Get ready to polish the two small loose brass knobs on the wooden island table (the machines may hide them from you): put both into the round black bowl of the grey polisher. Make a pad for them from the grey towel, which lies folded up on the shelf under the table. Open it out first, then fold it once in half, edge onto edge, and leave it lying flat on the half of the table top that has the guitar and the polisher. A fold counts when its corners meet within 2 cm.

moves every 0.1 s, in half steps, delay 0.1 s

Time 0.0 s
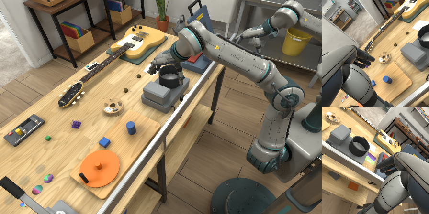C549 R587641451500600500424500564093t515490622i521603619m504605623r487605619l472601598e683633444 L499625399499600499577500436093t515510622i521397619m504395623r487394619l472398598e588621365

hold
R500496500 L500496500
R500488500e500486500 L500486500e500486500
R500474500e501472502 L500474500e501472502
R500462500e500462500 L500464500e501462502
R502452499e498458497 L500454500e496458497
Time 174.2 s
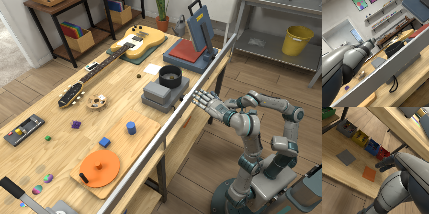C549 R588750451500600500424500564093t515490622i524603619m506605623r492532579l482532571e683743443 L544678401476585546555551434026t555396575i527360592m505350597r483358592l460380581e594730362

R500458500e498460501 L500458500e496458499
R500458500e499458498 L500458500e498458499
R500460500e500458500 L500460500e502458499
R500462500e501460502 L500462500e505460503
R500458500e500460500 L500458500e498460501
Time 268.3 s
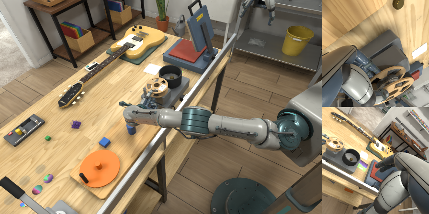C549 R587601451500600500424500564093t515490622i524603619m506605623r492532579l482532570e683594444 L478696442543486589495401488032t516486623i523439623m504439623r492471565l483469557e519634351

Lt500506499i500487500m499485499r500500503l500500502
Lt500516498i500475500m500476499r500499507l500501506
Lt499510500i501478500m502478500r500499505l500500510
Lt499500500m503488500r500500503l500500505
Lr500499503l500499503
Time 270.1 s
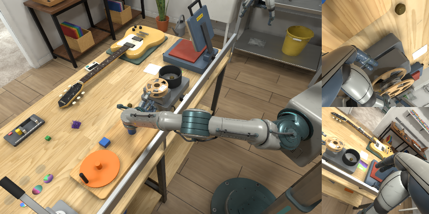C549 R587601451500600500424500564093t515490622i524603619m506605623r492532579l482532570e683594444 L475695436543486589494401488065t515493622i524412623m506413623r491469578l482468570e519635348

L495456487482506517500t501489499i500503500m500506499r500501497l501500499
L501444497477506524500t500499500i500499500m500501500r500500499l500500501
L501438502475508525500t500490499i500505500m500505499r500500497l501500499
L501442502474508523500t499504501i500502500m500499501r500500501l500499501
L501452506474506523500t500499500m500502500r500500499
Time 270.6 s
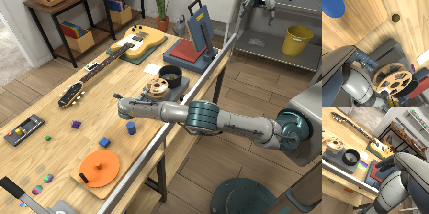C549 R588601451500600500424500564093t515490622i524603619m506605623r492532579l482532570e683594444 L474684432547509588511401504057t515487622i524413623m506416623r491469577l482468569e523622347

L506462511474506523500t500505501m500497501r500500501
L508470514474508523500t500503500m500498500l500500501
L512480518474506523500
L515490524475506525500
L516494525475508525500
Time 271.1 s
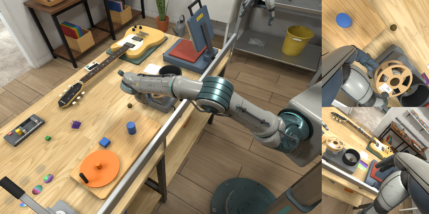C549 R587601451500600500424500564093t515490622i524603619m506605623r492532579l482532570e683594444 L475676435546541579533410527059t515489622i523415623m506415623r491469578l482468570e532608356

L518498524474508523500
L519500526474506523500
L520500528474506523500
L520500528474506523500
L520502528474506523500
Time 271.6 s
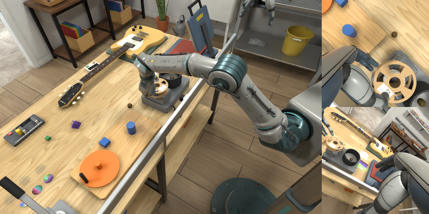C549 R587601451500600500424500564093t515490622i524603619m506605623r492532579l482532570e683594444 L480676441538568563555428543059t515490622i523415623m506415623r491469578l482468570e543601370

L520502528475506525500
L520502528475506525500
L520500528474506523500
L520500528474506523500
L520502528474508523500
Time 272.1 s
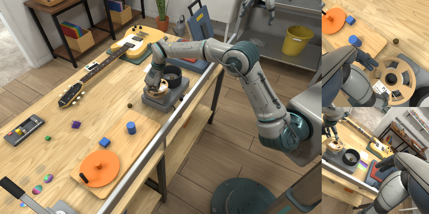C549 R587601451500600500424500564093t515490622i524603619m506605623r492532579l482532570e683594444 L485677448523588542571455554059t515490622i523415623m506415623r491469578l482468570e556600386

L518502529474508523500
L520502528474506523500
L520504528475506525500
L520504528475506525500
L520504528474506523500e531534535
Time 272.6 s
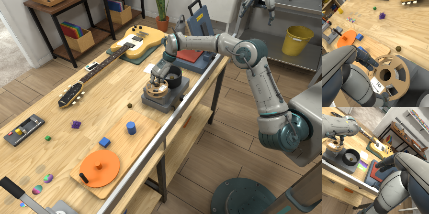C549 R587601451500600500424500564093t515490622i524603619m506605623r492532579l482532570e683594444 L490678455504598518582486556059t515490622i523415623m506415623r491469578l482468570e569606399

L517502523480506518500e517524523
L508502511491502509500
hold
L498500496500500500500
L499500498
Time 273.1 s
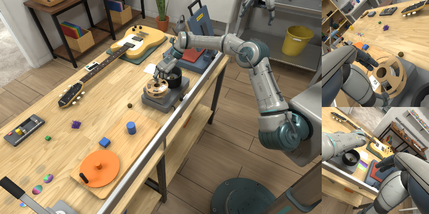C549 R587601451500600500424500564093t515490622i524603619m506605623r492532579l482532570e683594444 L493679459491599505584505554059t515490622i523415623m506415623r491469578l482468570e573612404

Lt500501500i500499500m500501500
Lt500505500i498494499m500510498
Lt500512501i495488498m499529489
Lt500517500i495484496m499540476
Lt500515499i494487496m501536469
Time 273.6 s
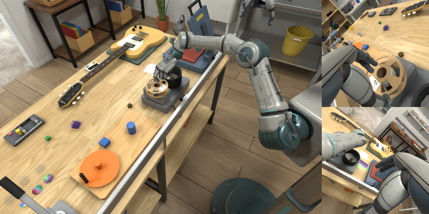C549 R587601451500600500424500564093t515490622i524603619m506605623r492532579l482532570e683594444 L493679459491599505584505554062t515495622i521409622m506427620r491469578l482468570e573612404

Lt500509499m501518481
Lm501507491
Lm500503494
Lm500502494
L500504500t500494500i500505501
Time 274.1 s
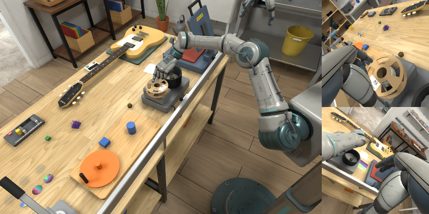C549 R587601451500600500424500564093t515490622i524603619m506605623r492532579l482532570e683594444 L493679459491599505584505554065t515510622i515396618m506463590r491469578l482468570e573612404

L502512504
L505520504t500488500i500510503e491504500
L505520504t500495500e489502497
L504518503t500488500e490502499
L505520504t500489500i500509502e494504501
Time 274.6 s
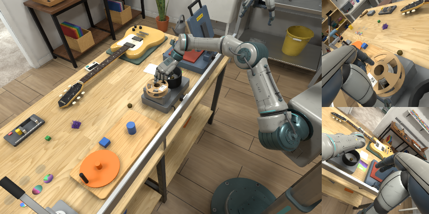C549 R587601451500600500424500564093t515490622i524603619m506605623r492532579l482532570e683594444 L494682459491599505584505554050t515500622i515406621m506464587r491469578l482468570e572612404

L504516503t500496500i500503500r500500499e494504501
Lt501488499i501514501m500501497r500501497l501500498
Lt500501500i499504501m501500500r500500499l500500501
Lt500501500m500500501l500500501
Lt499502500i499498500
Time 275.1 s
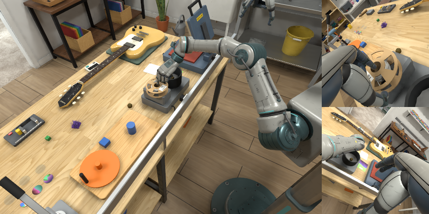C549 R587601451500600500424500564093t515490622i524603619m506605623r492532579l482532570e683594444 L494685460491599505584505554031t515487622i516418623m506464585r492469577l482468569e571613404

L499500503492500498500t500494499i500510500m500500499r500500499l501500500
L498502505480498493500t500499500i500501500m500499500r499500500l501500501
L497508506472498490500t501492499i501508500m500500498r500501498l501500499
L497508506469498490500t500502501i500494500m500500501r500500501l500499501
L496506502475498491500r501500500
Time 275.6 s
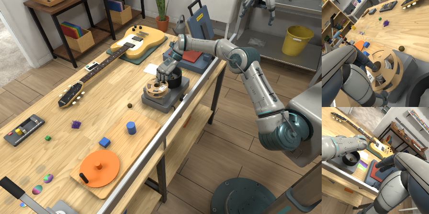C549 R588601451500600500424500564093t515490622i524603619m506605623r492532579l482532570e683594444 L494685460495600492584509554029t515486622i515421623m506463586r491469578l482468570e566620407

Lr500500501
Lt500502500
hold
Lr500500499
L499506503
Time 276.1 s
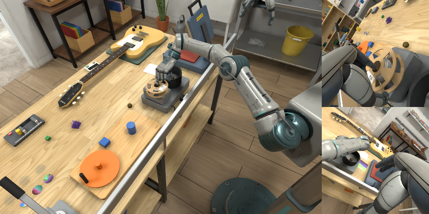C549 R587601451500600500424500564093t515490622i524603619m506605623r492532579l482532570e683594444 L494686460499598481584511554033t515488622i515416623m506464587r491469579l482467571e562629409

L499516503
L500522500
L502524499
L500518500
L500508500
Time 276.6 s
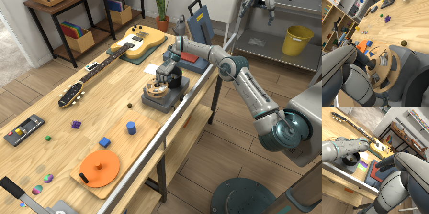C549 R587601451500600500424500564093t515490622i524603619m506605623r492532579l482532570e683594444 L494691460499598481584511554034t515489622i515416623m506464587r492469578l482467571e562631410

hold
hold
hold
Lt500495500i500504500
hold
Li500504500
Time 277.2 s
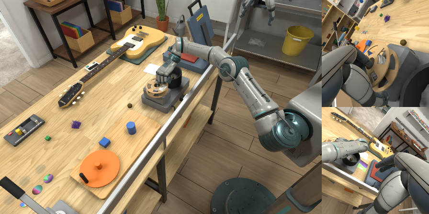C549 R587601451500600500424500564093t515490622i524603619m506605623r492532579l482532570e683594444 L494691460499598481584511554030t515487622i515418623m506464587r492469578l482467571e562631410

Li500505500
Li500505500
Lt500504500i500505500
Li500505500
Li500505500
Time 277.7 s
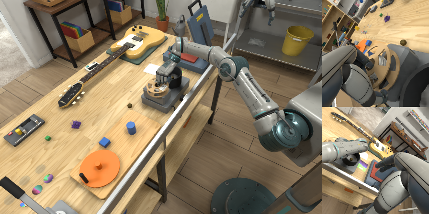C549 R587601451500600500424500564093t515490622i524603619m506605623r492532579l482532570e683594444 L494691460499598481584511554027t515487622i515425623m506464587r492469578l482467571e562631410

Li500505500
Li500505500
Li500506500
Li500506500
Lt500495499m500500499l501500500
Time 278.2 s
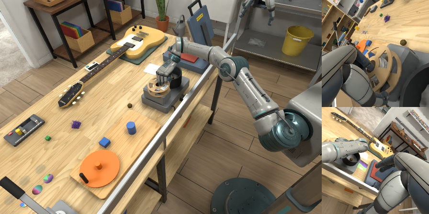C549 R587601451500600500424500564093t515490622i524603619m506605623r492532579l482532570e683594444 L494691460499598481584511554025t515488622i515432623m506464587r492469578l482467571e562631410

Lt501489499i501507499m500501497r500501497l501501498
Lt501485498i502511498m500502496r500501496l501501496
Li502512498m500502496r500501496l502501496
Lm500502496r500501496l502501496
Lm500502496r500501496l502500496
Lm500501496r500501496l501501496
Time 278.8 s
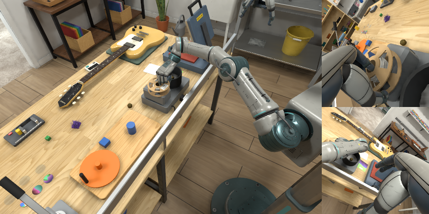C549 R587601451500600500424500564093t515490622i524603619m506605623r492532579l482532570e683594444 L494691460499598481584511554021t515486622i516433623m506466581r492470574l483469565e562631410

Lm500501496r500501496l501501496
Lm500501496r500501496l500501496
Lm500501496r500501496
Lm500501496r500501496l500500498
L500496500m500501496r500500496l501499498
L500488500
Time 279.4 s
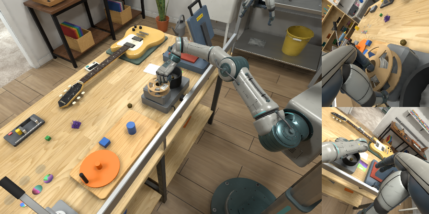C549 R587601451500600500424500564093t515490622i524603619m506605623r492532579l482532570e683594444 L494691460499598481584511554020t515486622i516433623m507468574r492472567l483470558e562630410

L500482500m500500497r500500497l500499499
L500480500
L500480500
L500482500m500499499r500499498
L500486500
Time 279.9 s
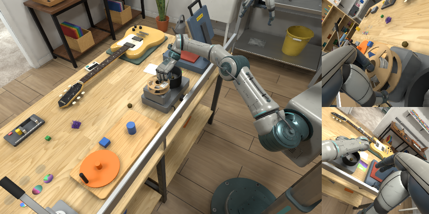C549 R587601451500600500424500564093t515490622i524603619m506605623r492532579l482532570e683594444 L494687460499598481584511554020t515486622i516433623m507468571r492472565l483469556e562629409

hold
hold
hold
L489498497500506500500
L478496494500514500500
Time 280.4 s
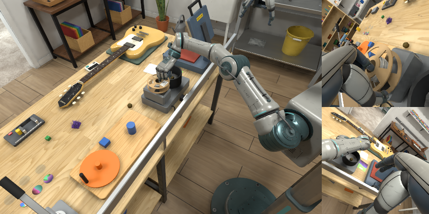C549 R587601451500600500424500564093t515490622i524603619m506605623r492532579l482532570e683594444 L494685460499598481584511554021t515486622i516433623m507467570r492471564l483469556e562628409

L462496489500522500500
L447498483500530500500
L440500483501534502500
L440500483501534502500
L440500483501536502500
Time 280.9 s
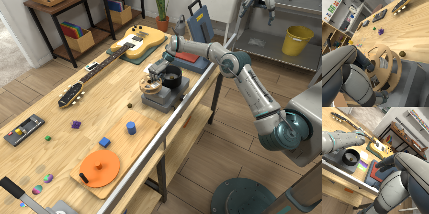C549 R587601451500600500424500564093t515490622i524603619m506605623r492532579l482532570e683594444 L483685457495598481594511534021t515486622i516433623m507467570r492471564l483469556e561622406

L440498483501536502500
L440500483501534502500
L440502483502534504500
L440504483504534503500e464484467
L440506483501534502500
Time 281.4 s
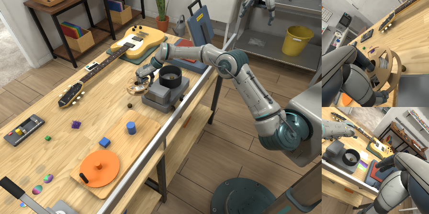C549 R587601451500600500424500564093t515490622i524603619m506605623r492532579l482532570e683594444 L464685452487598485599513498021t515486622i516433623m507467570r492471564l483469556e552616397

L440510483501536502500
L440512483503536501500t502487498i501511498
L440514483503534501500
L441518484501534502500
L438520484501536502500
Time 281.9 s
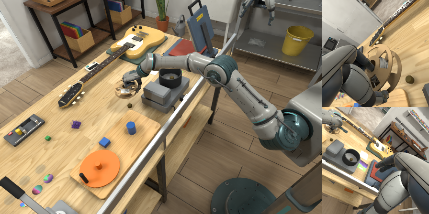C549 R587601451500600500424500564093t515490622i524603619m506605623r492532579l482532570e683594444 L450687448483598489594513470021t516486622i516433623m507467570r492471564l483469556e542617389

L441518484503536501500
L444516485503534501500
L447514486503530501500
L454510487501524502500
L462508489502520504500
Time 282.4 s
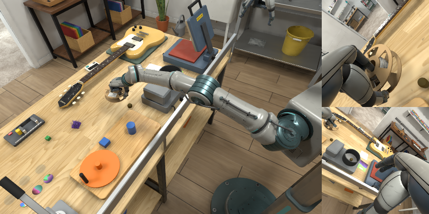C549 R587601451500600500424500564093t515490622i524603619m506605623r492532579l482532570e683594444 L434692445480598495580513442021t516486622i516433623m507467570r492471564l483469556e528630378

L468506492503518501500
L473504492503514501500
L483504494501508502500
L494502497
hold
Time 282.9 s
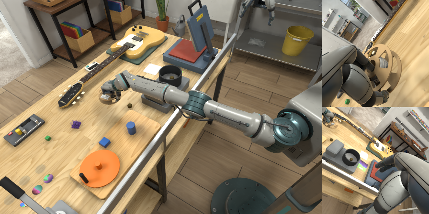C549 R587601451500600500424500564093t515490622i524603619m506605623r492532579l482532570e683594444 L426694442479598499571515431021t516486622i516433623m507467570r492471564l483469556e524644377

hold
L501500502
R500510500e500508500 L501508502e501514502
R500524500e500524500 L500524500e501528502
R500538500e500538500 L499538498e500540500
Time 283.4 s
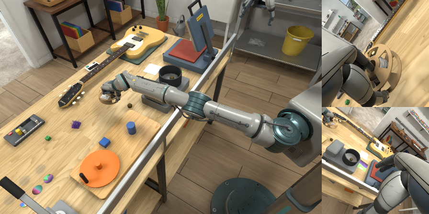C549 R587602451500600500424500564093t515490622i524603619m506605623r492532579l482532570e683595444 L426694442478598499571515431021t516486622i516433623m507467570r492471564l483469556e524645377

R500548500e501544502 L499548503t500486497e500546500
R500554500e503546505 L500554500e500550500
R501548502e502544504 L500548500e501546502
R500544500e501542502 L500542500e501542502
R500540500e500540500 L501538502e500540500
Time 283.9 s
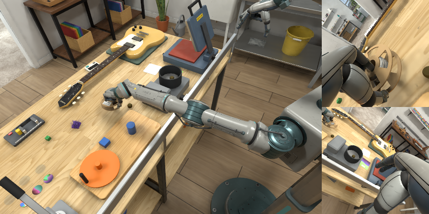C549 R587615451500600500424500564093t515490622i524603619m506605623r492532579l482532570e684606445 L426708442479598499571515431020t516486622i516433623m507467570r492471564l483469556e524657377

R500540500e500540500 L502540499e500540500
R500538500e499540498 L499540498e500540500
R500532500e495538496 L500530500e500538500
R500518500e495526496 L500516500e500526500
hold
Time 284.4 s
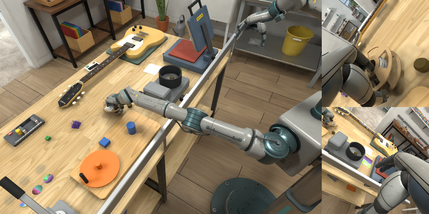C549 R587625451500600500424500564093t515490622i524603619m506605623r492532579l482532570e684617444 L426718442478598499571515431020t516486622i516433623m507467570r492471564l483469556e524668377

hold
hold
hold
L500504500
L500518500
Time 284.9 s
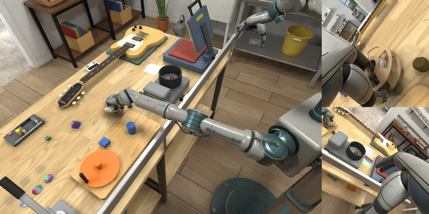C549 R587626451500600500424500564093t515490622i524603619m506605623r492532579l482532570e683618444 L426718442478598499571515431020t516486622i516433623m507467570r492471564l483469556e524669377

L500530500
L501526502
L500516500
hold
Lt500488498
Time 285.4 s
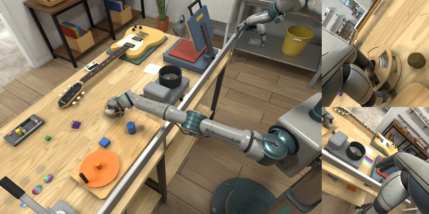C549 R587626451500600500424500564093t515490622i524603619m506605623r492532579l482532570e683619444 L426723442478598499571515431020t515485622i516432623m507467570r492471564l483469556e524672377

hold
hold
L500504500
L500506500t500491498i501509498
Lt500497500i500503500
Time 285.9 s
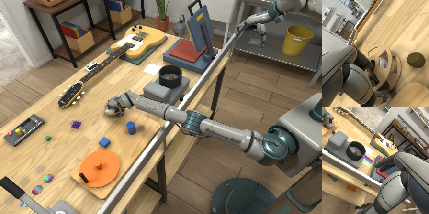C549 R588626451500600500424500564093t515490622i524603619m506605623r492532579l482532570e683619444 L426723442478598499571515431020t515485622i516432623m507467570r492471564l483469556e524671377

Lt500501500i500499500r500500501
Lt500504500i500498500r500500501
Lt500506500i500496500r500500499
Lt500508500i500487500m500500506r500500504l500500506
Lt500503500i500488500m500499505r499501506l500500508
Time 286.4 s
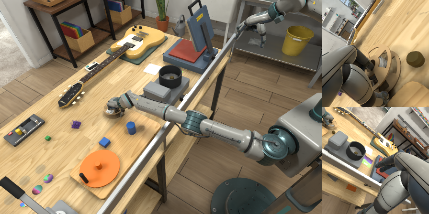C549 R587626451500600500424500564093t515490622i524603619m506605623r492532579l482532570e683619444 L426724442478598499571515431026t515489622i515428623m507467570r493471565l483469557e524672377

Li500493500m500498511r499499509l500501508
L500500500i500499500m500499505l500499507
Lm500498506r499498505
Lm500498504r500499503l500498504
Lm500499503r500499502
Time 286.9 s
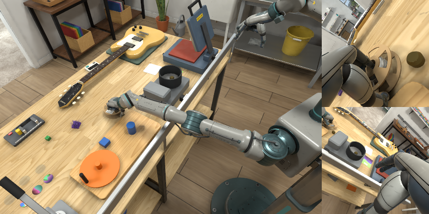C549 R587626451500600500424500564093t515490622i524603619m506605623r492532579l482532570e683619444 L426724442478598499571515431033t515490622i515418623m507466580r492470575l482469567e524672377

Lt501502500m499499503r500499501l500499502
Lm499499504l500500502
Lt501502499m500499503
Lt501503499
hold
hold
hold
hold
Lt501504501
hold
hold
Lt501504500
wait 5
Lt501504499
hold
hold
hold
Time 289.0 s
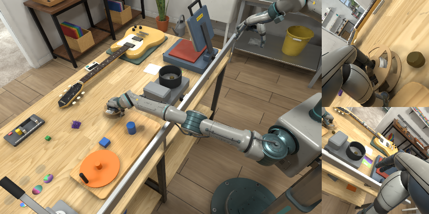C549 R587626451500600500424500564093t515490622i524603619m506605623r492532579l482532570e683619444 L426724442478598499571515431033t515489620i516418623m507464586r491469578l482468570e524672377

hold
hold
Lt501505499
Lt501506499
hold
Lt501507500
Lt501508500
hold
Lt501509499
Lt501510499
hold
Lt501511499
Lt501512499
Lt501513499
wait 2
Lt502512499
hold
Lt502512499
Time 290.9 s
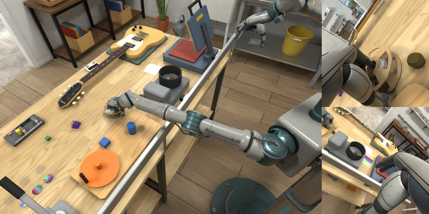C549 R587626451500600500424500564093t515490622i524603619m506605623r492532579l482532570e683619444 L426723442479598499571515431037t515493619i516418623m507464586r491469578l482468570e524672378

Lt503510499
Lt503512499
Lt503510499
Lt503512499
L501498497t500502502
L503484496t499496502
L504466495t499495502
L506450499502498499500t499495501
L515456506505496493500t500503500i500502500
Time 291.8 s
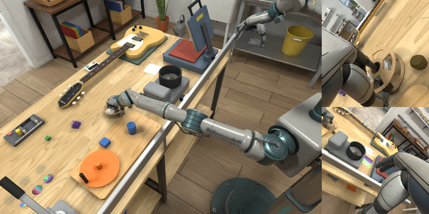C549 R587626451500600500424500564093t515490622i524603619m506605623r492532579l482532570e683619444 L427719442478598499571515431034t515490622i516418623m507464586r491469578l482468570e524667376

L529476520511488483500t500503500i500499500
L540494528513482474500t500499500i499500500
L548502533514480472500t500492500i500504500m500501498r500501498l501500499
L548504533517480472500t500497500i500498500m499500500r500500499l500500501
L548504533517480472500t500496499i500503500l501500500
